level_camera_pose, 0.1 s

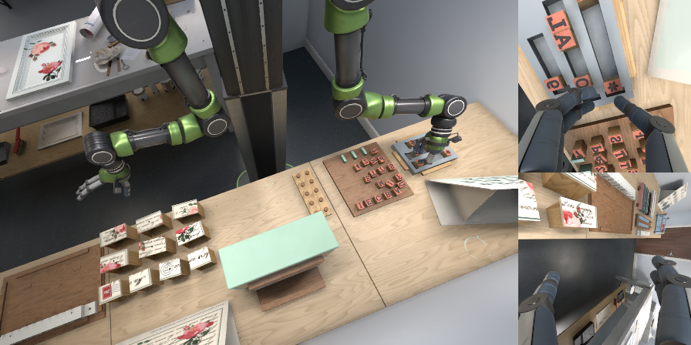R -624 716 306, -67 65 -36, -57 -76 -31, 126, tips 0 -75 146, 12 74 147, -12 74 147. L 583 877 491, 4 100 4, -6 4 -100, 26, tips 0 22 146, 12 -21 147, -12 -21 147. Base. Camera 1799, -9 89 45, 100 10 0
R344679327433565464443424469126t500500500i500500500m500500500 L646719373504600504494504400026t500500500i500500500m500500500 B500500500

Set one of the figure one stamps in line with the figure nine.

L634720364502600502473503404026t500500499i500501500
